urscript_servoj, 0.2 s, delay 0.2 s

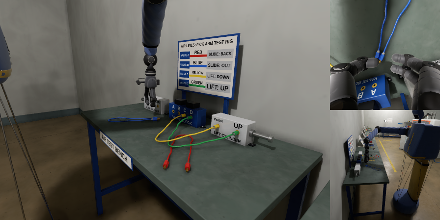R joints 90 31 -109 95 -70 -2 86, 790 -141 86, 1 2 -100, 38 93 2, 30, tips 0 -27 159, 15 25 160, -15 26 160. Torso joints 850. Base. Camera 201 -1026 336, 60 76 -25, 79 -62 0
servoj([1.5739, 0.5357, -1.8960, 1.6494, -1.2262, -0.0313, 1.4938])
rq_move(206)
set_thumb([0.000, -0.027, 0.159])
set_index([0.015, 0.025, 0.160])
set_middle([-0.015, 0.026, 0.160])
set_torso([0.850])
set_base([0.000, 0.000, 0.0000])

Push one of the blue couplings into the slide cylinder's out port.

servoj([1.5329, 0.4873, -1.8765, 1.6621, -1.1852, -0.0773, 1.6849])
rq_move(205)
set_thumb([0.000, -0.026, 0.159])
set_index([0.015, 0.026, 0.160])
set_torso([0.842])
set_base([0.000, 0.000, 0.0005])
